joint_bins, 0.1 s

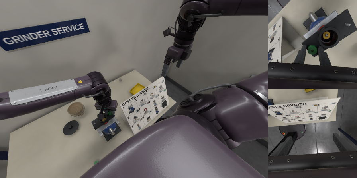R joints 28 141 -16 126 -77 47 112, 284 -427 463, 0 0 -100, 0 -100 0, 110. L joints 100 -3 -109 90 -70 10 141, 400 -83 216, -1 0 -100, 67 74 0, 32. Torso joints 805. Base. Camera 115 -51 751, 50 -39 -77, -62 -79 0

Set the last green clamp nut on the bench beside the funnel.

128 128 128 128 128 128 128 255 135 126 122 131 136 133 88 73 128 128 128 128
